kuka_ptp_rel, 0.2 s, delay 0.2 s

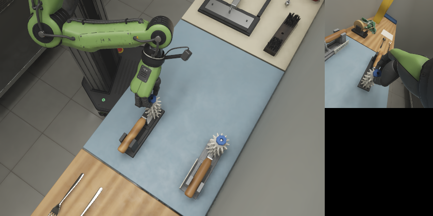R joints -10 33 110 -111 117, 322 -417 150, 9 1 -100, -38 -92 -5, 23, tips 15 27 124, 24 66 125, 6 65 125, -10 42 56. Torso joints 943. Base. Camera 438 -731 916, -9 35 -93, 98 22 -1

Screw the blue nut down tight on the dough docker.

PTP_REL {A1 -7.00, A2 4.24, A3 4.10, A4 12.83, A5 -12.73}
GRIP(32.6)
SET_thumb({thumb_x 0.0, thumb_y -4.1, thumb_z -0.3})
SET_index({index_x 0.0, index_y 3.9, index_z 0.0})
SET_middle({middle_x 0.0, middle_y 3.7, middle_z 0.0})
SET_ring({ring_x 0.0, ring_y -0.5, ring_z 0.9})
